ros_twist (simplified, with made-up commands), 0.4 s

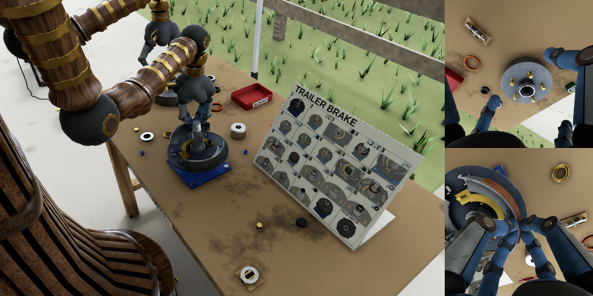R 476 -22 123, -7 1 -100, 94 34 -6, 6, tips 0 -12 178, 12 1 178, 2 13 177, -10 -1 177. L 526 233 197, 0 0 -100, -100 1 0, 113, tips 0 66 179, 146 0 158, 0 -66 179, -144 0 159. Base. Camera 22 -794 797, 45 60 -66, 81 -59 0

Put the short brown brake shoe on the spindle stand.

right_twist: {linear: {x: -0.001, y: 0.001, z: -0.007}, angular: {x: 0.00, y: 0.00, z: -0.02}}
right_gripper: {position: 0.000}
right_thumb: {thumb_x: 0.000, thumb_y: 0.000, thumb_z: 0.000}
right_index: {index_x: 0.000, index_y: 0.000, index_z: 0.000}
right_middle: {middle_x: -0.003, middle_y: 0.000, middle_z: 0.000}
right_ring: {ring_x: 0.000, ring_y: 0.000, ring_z: 0.000}
left_twist: {linear: {x: 0.000, y: 0.000, z: 0.000}, angular: {x: 0.00, y: 0.00, z: 0.00}}
left_gripper: {position: 0.113}
left_thumb: {thumb_x: 0.000, thumb_y: 0.000, thumb_z: 0.000}
left_index: {index_x: 0.000, index_y: 0.000, index_z: 0.000}
left_middle: {middle_x: 0.000, middle_y: 0.000, middle_z: 0.000}
left_ring: {ring_x: 0.000, ring_y: 0.000, ring_z: 0.000}
cmd_vel: {linear: {x: 0.000, y: 0.000}, angular: {z: 0.000}}
